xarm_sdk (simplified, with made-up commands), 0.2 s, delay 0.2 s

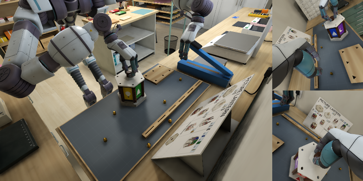R 666 -37 186, 2 0 -100, 99 10 2, 16, tips 22 37 153, 30 72 154, 5 76 155. L 790 276 194, 0 0 -100, -27 96 0, 26, tips 21 -34 153, 30 -81 154, 6 -81 154. Base. Camera 1161 -437 610, -57 49 -66, 70 71 -7
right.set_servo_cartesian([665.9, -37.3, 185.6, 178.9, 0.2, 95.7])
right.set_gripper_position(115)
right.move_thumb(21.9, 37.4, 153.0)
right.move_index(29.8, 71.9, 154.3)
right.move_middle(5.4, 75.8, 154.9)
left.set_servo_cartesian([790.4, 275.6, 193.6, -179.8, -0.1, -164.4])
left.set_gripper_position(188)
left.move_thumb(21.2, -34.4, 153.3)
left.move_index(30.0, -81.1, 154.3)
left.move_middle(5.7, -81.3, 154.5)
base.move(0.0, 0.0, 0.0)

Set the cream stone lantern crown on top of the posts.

right.set_servo_cartesian([665.4, -36.9, 181.0, 178.9, 0.2, 95.7])
right.set_gripper_position(8)
right.move_thumb(21.9, 57.4, 147.0)
right.move_index(29.4, 61.5, 150.4)
right.move_middle(6.3, 65.4, 150.4)
left.set_servo_cartesian([790.3, 275.5, 193.7, -179.8, -0.1, -164.4])
left.move_thumb(21.3, -34.1, 153.6)
left.move_index(30.0, -81.0, 155.0)
left.move_middle(5.6, -80.6, 154.5)
base.move(-0.1, -0.1, 0.0)
